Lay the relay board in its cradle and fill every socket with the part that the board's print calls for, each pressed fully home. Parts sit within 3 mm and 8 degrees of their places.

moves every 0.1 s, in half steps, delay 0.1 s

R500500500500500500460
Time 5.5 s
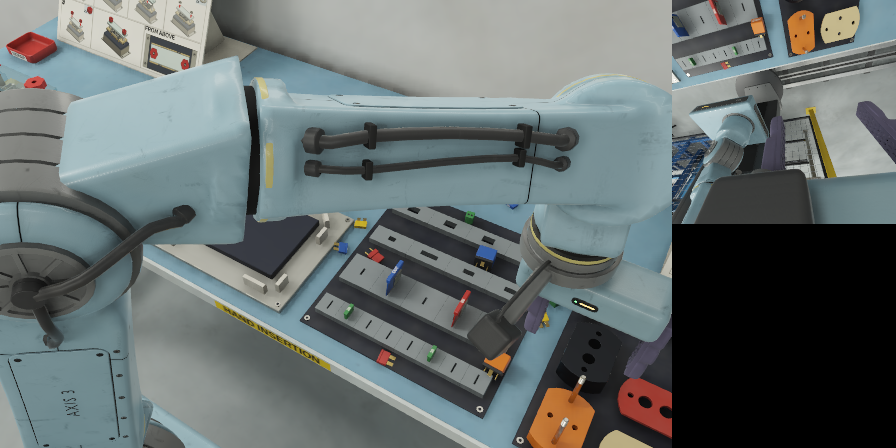C548 R538616323500600500584500446072e458558308

R500496500500500500460
R499490502500500500460
R496490509500498500500
R492492521500492500500
R487506549500484500500
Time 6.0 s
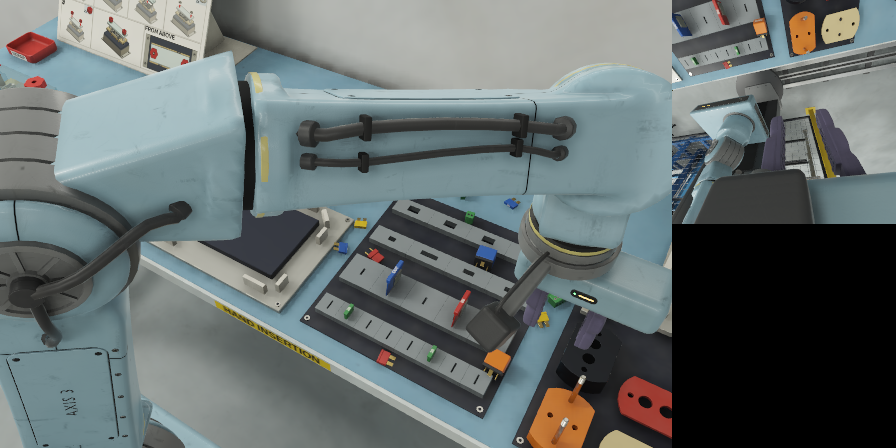C548 R537614325500600500585500448030e458557308

R479526581500474500500
R467540604500464500500
R454546615500460500500
R448546620500458500500
R448544620500458500500
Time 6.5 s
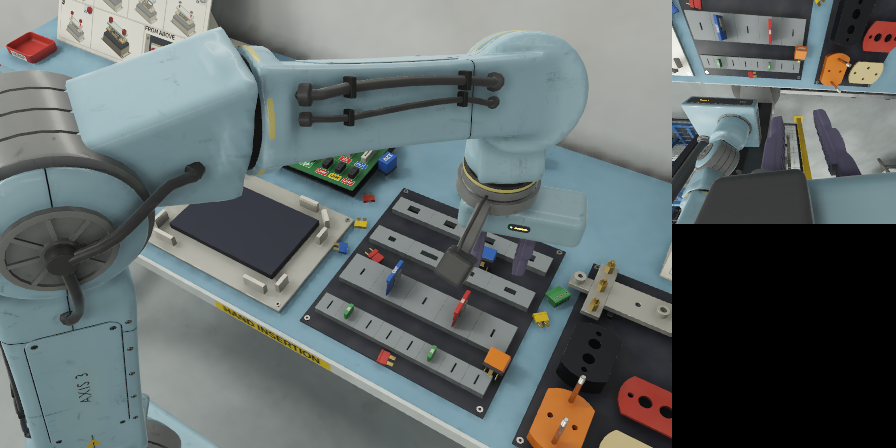C548 R527624353500600500598500478030e458558313

R449542621500458500500
R449542626500458500500
R453542627503458500500
R456540623503458500500
R455544620500458500500
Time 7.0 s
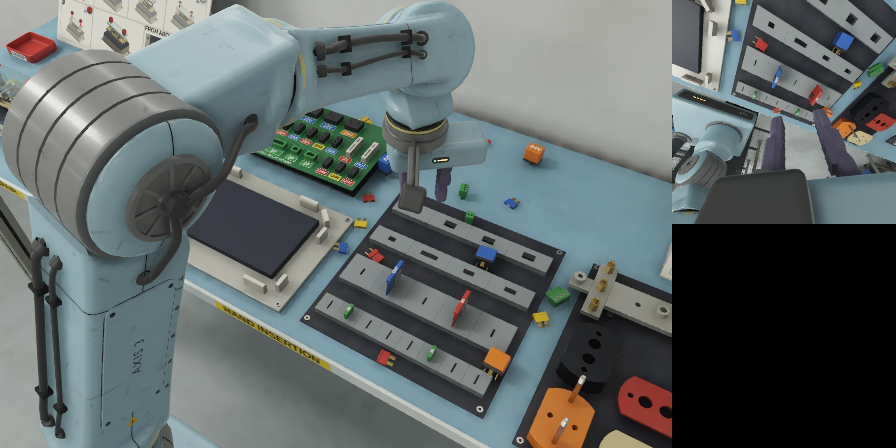C548 R514636386500600500598500518030e467561323

R452548621500458500500e556534563
R454550622502458501500
R457548624503458500500
R456548626501458498500
R453546624501458498500
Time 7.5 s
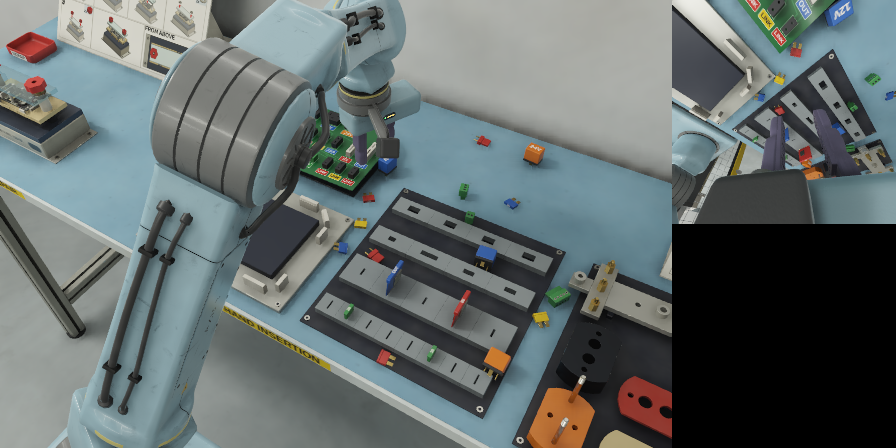C548 R501648419500600500584500555030e480573344

R454546622500458500500
R455546620500458500500
R460544607501464498500
R463536589503470500500
R475522558502478501500
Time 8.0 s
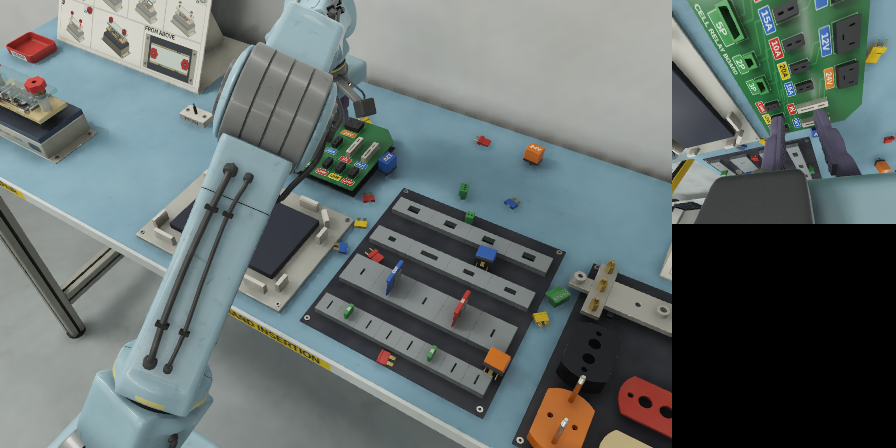C548 R488660449500600500559500581030e481590370

R487512532500488500500
R496504512
hold
hold
R500500500
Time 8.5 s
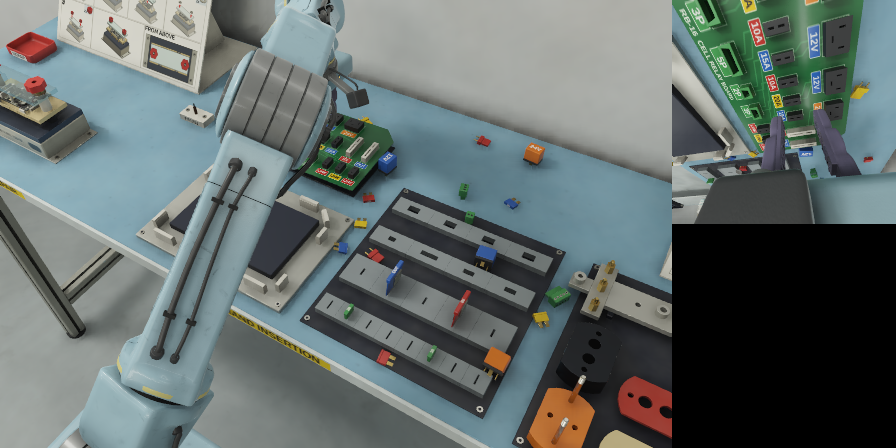C548 R486662453500600500555500584030e480594374

hold
R500500500500498500500
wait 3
R498502499
R495506496500500497500
R494512495498500496500
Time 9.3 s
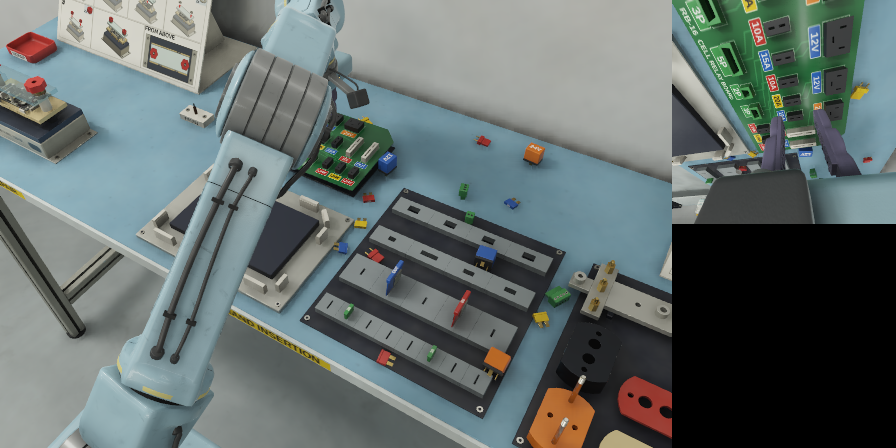C548 R486662453500600500554500584030e480593373

R495520496
R498528496
R500530497
R500528500
R502522501
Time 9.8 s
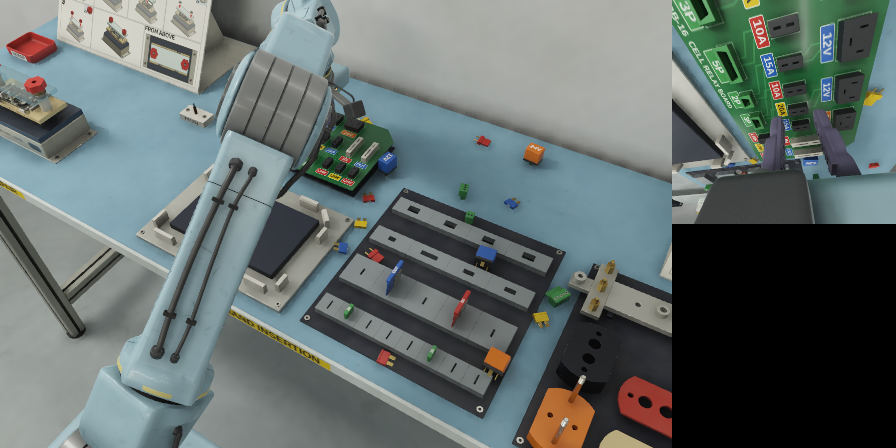C548 R485669452502600499554500584030e481595374

R502516501
R503510502
R504506505
hold
R502500501
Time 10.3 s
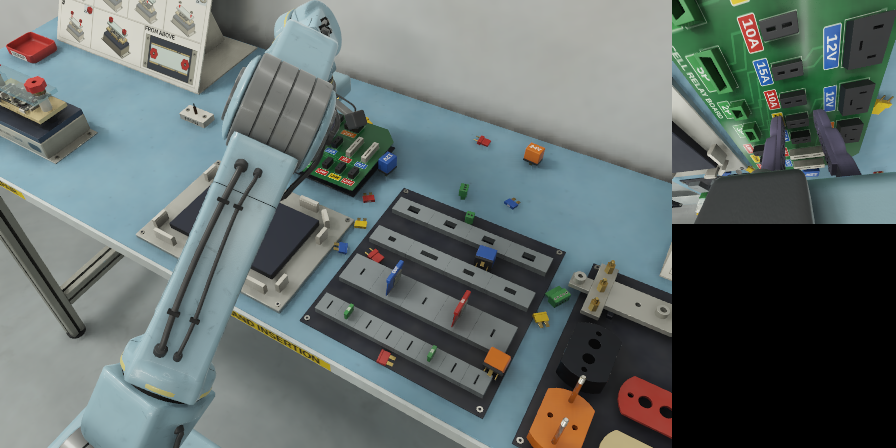C548 R486672453502600499554500584030e481596376

R500500500500500500470
hold
R500500500
hold
hold
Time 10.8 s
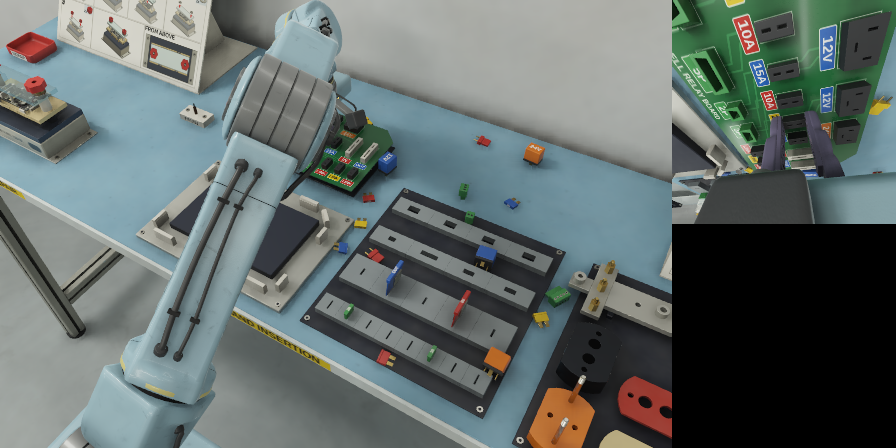C548 R486672453502600499554500584022e481596376

hold
hold
hold
R500490500
R498480499
R495464496e498488489
